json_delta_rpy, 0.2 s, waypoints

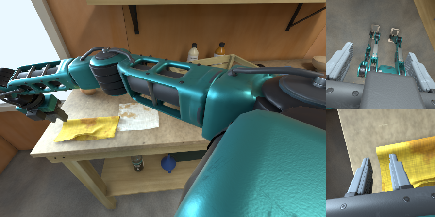R 641 -105 51, 23 -24 -94, -71 -70 1, 32. L 355 107 245, 0 0 -100, 0 -100 0, 94. Camera 93 -65 438, 47 -58 -67, -77 -64 0

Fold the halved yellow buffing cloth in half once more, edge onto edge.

{"right": {"position": {"x": 2.2, "y": 0.6, "z": 0.0}, "rotation": {"roll": -0.2, "pitch": -0.4, "yaw": -1.5}}, "left": {"position": {"x": -0.1, "y": 0.0, "z": 0.0}}}
